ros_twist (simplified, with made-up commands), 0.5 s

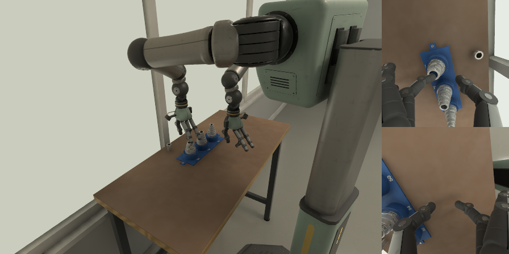R 346 -26 85, -2 0 -100, -100 0 2, 38, tips 0 -29 145, 23 101 131, 0 27 147, -23 102 129. L 517 145 130, -2 0 -100, 100 -6 -2, 39, tips 0 30 145, 23 -96 134, 0 -27 147, -23 -98 133. Base. Camera -272 716 645, 71 -55 -44, -63 -77 -5

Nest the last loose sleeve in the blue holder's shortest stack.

right_twist: {linear: {x: 0.000, y: 0.000, z: 0.000}, angular: {x: 0.00, y: 0.00, z: 0.00}}
right_gripper: {position: 0.038}
right_thumb: {thumb_x: 0.000, thumb_y: 0.000, thumb_z: 0.000}
right_index: {index_x: 0.000, index_y: 0.000, index_z: 0.000}
right_middle: {middle_x: 0.000, middle_y: 0.000, middle_z: 0.000}
right_ring: {ring_x: 0.000, ring_y: 0.000, ring_z: 0.000}
left_twist: {linear: {x: 0.174, y: 0.051, z: -0.080}, angular: {x: 0.02, y: 0.01, z: -0.34}}
left_gripper: {position: 0.039}
left_thumb: {thumb_x: 0.000, thumb_y: 0.000, thumb_z: 0.000}
left_index: {index_x: 0.000, index_y: -0.009, index_z: -0.006}
left_middle: {middle_x: 0.000, middle_y: 0.000, middle_z: 0.000}
left_ring: {ring_x: 0.000, ring_y: -0.002, ring_z: -0.001}
cmd_vel: {linear: {x: 0.000, y: 0.000}, angular: {z: 0.000}}
